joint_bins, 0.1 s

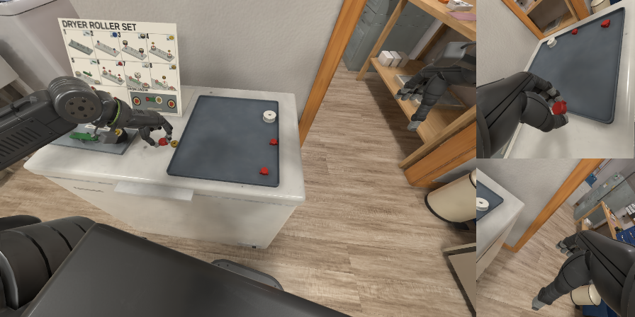R joints 134 56 -113 117 86 -73 60, 498 -212 1092, 0 0 -100, 100 0 0, 81, tips 13 -10 103, 18 89 104, 3 89 105, -11 90 102, -24 88 86. L joints 122 104 -117 132 89 -60 -2, 378 332 942, 1 -1 -100, -85 53 -1, 19, tips 13 -23 105, 20 -54 105, 6 -56 105, -8 -34 48, -18 -34 44. Torso joints 657. Base. Camera 122 23 1318, 56 18 -81, 30 -95 0

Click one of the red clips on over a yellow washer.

128 128 128 128 128 128 128 255 128 128 128 128 128 128 128 128 128 128 128 128 128 128 128 128 134 134 117 126 122 128 13 128 128 128 128 128 128 128 128 128 128 128 128 128 128 128 128 128 128 128
